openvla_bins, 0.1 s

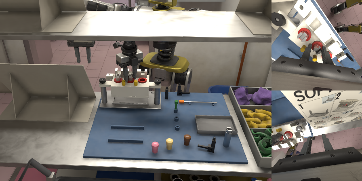R -232 -136 1191, 2 84 54, -100 -2 7, 36. L -25 -61 1214, 1 84 54, 85 -29 43, 34. Base. Camera 1637, -2 -84 -54

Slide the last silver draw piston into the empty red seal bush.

128 128 128 128 128 128 83 128 125 126 128 128 128 92 128 128 128
